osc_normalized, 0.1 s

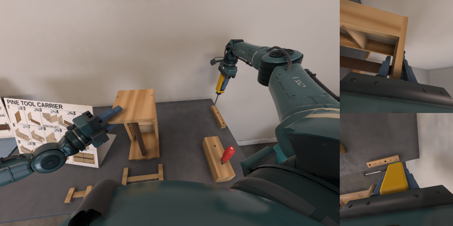R 533 -588 205, 0 0 -100, 94 -34 0, 42. L 452 -6 291, 41 -91 0, 0 0 100, 32. Base. Head -26 45. Camera 103 -36 592, 64 -31 -70, -44 -90 0

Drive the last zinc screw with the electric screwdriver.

[-0.002, 0.001, -0.005, 0.000, 0.000, 0.000, 0.42, 0.000, 0.000, 0.000, 0.000, 0.000, 0.000, 0.42, 0.000, 0.000, 0.000, 0.000, 0.000]
